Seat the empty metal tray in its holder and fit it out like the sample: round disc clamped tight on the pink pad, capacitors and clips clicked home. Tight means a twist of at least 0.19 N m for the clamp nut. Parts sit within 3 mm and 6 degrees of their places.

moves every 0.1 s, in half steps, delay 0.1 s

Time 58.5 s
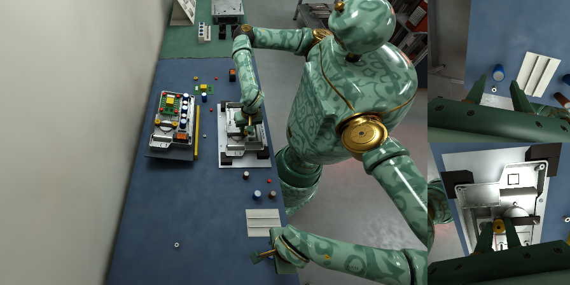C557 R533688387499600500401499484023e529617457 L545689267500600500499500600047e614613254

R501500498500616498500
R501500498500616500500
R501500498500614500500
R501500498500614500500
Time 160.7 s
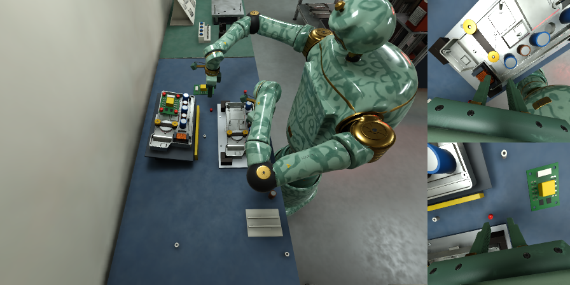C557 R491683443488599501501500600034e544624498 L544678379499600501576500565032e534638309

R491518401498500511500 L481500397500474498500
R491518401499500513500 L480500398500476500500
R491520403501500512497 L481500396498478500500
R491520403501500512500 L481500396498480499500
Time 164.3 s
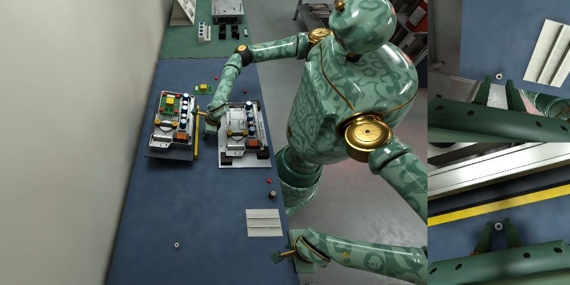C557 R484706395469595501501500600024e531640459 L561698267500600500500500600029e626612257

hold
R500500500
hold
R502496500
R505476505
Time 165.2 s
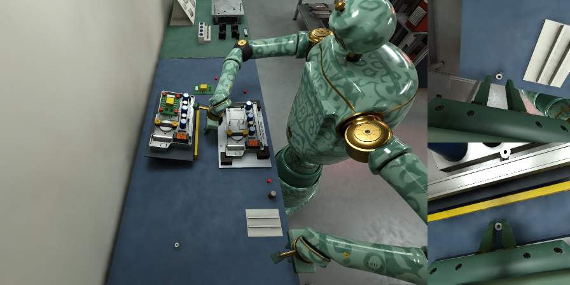C557 R488698399468595500501500600013e531635465 L561699267500600500500500600029e626612257

R565452573
R567454572
R567454572
R567454572
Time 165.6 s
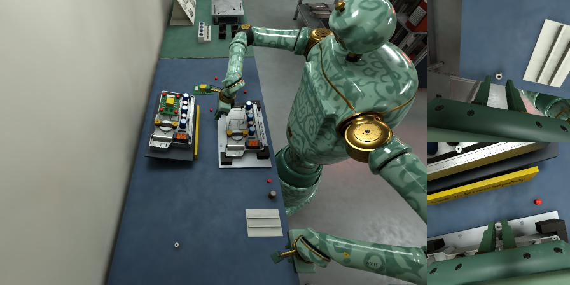C557 R501687414468595500501500600013e535628483 L561698267500600500500500600029e626612257

R562460567
R547488550
R530514530
R513518513
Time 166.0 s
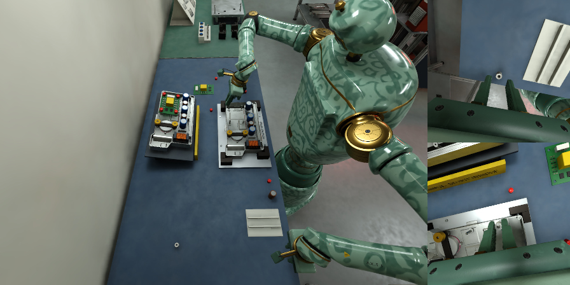C557 R514680427468595500501500600013e543623498 L561698267500600500500500600029e626612257

R503508503500500498500
hold
hold
hold
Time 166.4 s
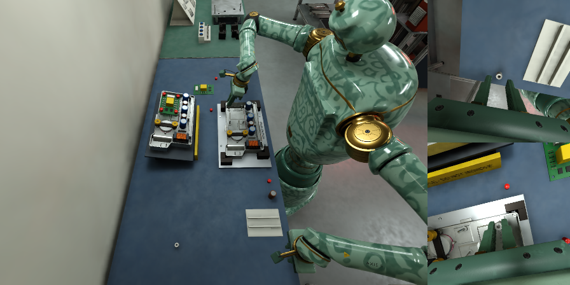C557 R515682429469595500501500600013e544625499 L561698267500600500500500600029e626612257

R500502500
R500504500
R500508500
R500510500
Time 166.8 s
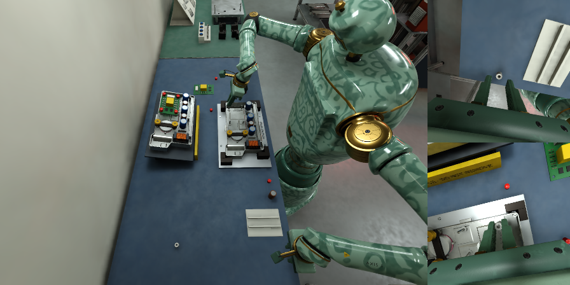C557 R515683429469595500501500600013e544625499 L561698267500600500500500600029e626612257

R500510500
R502510500
R502512500
R502512500
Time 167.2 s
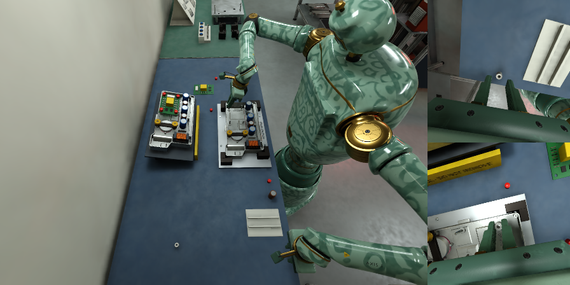C557 R515685429469595500501500600013e544626499 L561698267500600500500500600029e626612257

R500510500
R500510500
R500510500
R502510500
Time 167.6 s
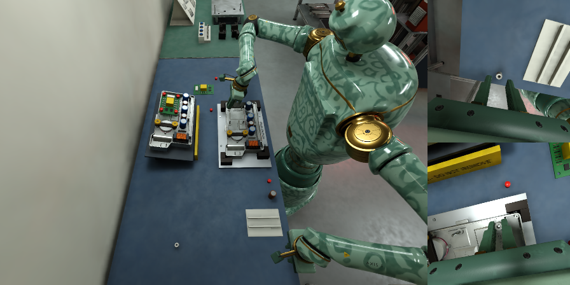C557 R515688429469595500501500600013e544628499 L561698267500600500500500600029e626612257

R502510501
R500512502
R500510500
R500508500
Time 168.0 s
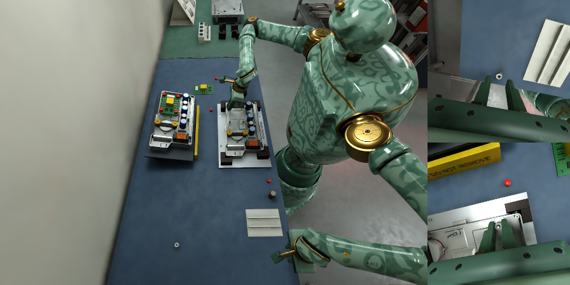C557 R515691429469595500501500600013e544629499 L561698267500600500500500600029e626612257

R500508500
hold
hold
L500518502
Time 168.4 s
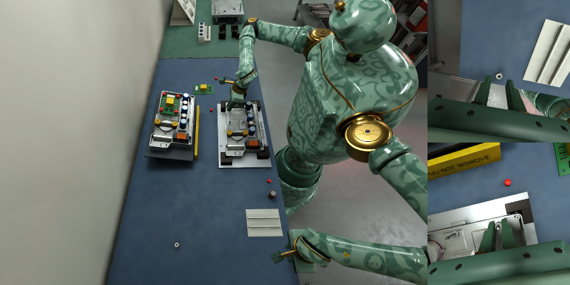C557 R515692429469595500501500600013e544630499 L561698267500600500500500600029e626612257

L500536502
L500538500
L500530500500500502495
L500518500
